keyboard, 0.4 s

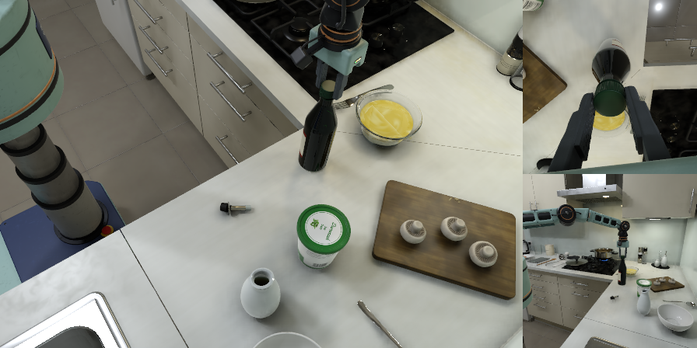R 139 575 564, 2 100 -1, -69 2 72, 30. Camera 794, 2 83 55, 100 -3 0

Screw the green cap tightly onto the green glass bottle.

> z14
